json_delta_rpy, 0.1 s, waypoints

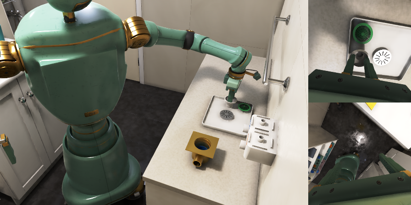R 445 -330 230, 0 0 -100, 0 -100 0, 110. L 328 604 51, 0 0 -100, 60 -80 0, 26. Camera 1015 -121 781, -70 34 -63, 44 90 -1

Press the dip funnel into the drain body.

{"right": {"position": {"x": 0.0, "y": -0.1, "z": -0.1}}, "left": {"position": {"x": 1.8, "y": -4.5, "z": 29.4}, "rotation": {"roll": -0.4, "pitch": 0.1, "yaw": -0.5}, "grip": 0.27}}
